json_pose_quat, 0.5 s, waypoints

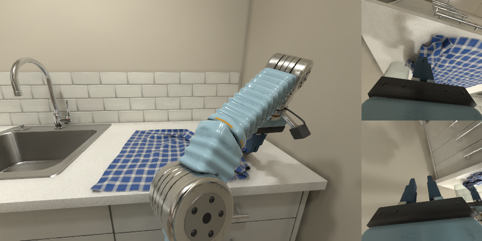R 307 139 990, 37 53 -76, -82 58 0, 30. L 231 495 995, -1 35 -94, -100 -5 -1, 2. Camera -20 94 1204, 9 95 -29, 100 -9 0
{"right": {"position": [0.307, 0.139, 0.990], "rotation": [0.305, -0.433, 0.833, 0.158], "gripper": 0.030}, "left": {"position": [0.231, 0.495, 0.995], "rotation": [0.128, -0.715, 0.676, 0.125], "gripper": 0.002}}

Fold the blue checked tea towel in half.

{"right": {"position": [0.306, 0.139, 0.990]}, "left": {"position": [0.220, 0.559, 1.063], "rotation": [0.222, -0.595, 0.761, 0.134], "gripper": 0.000}}
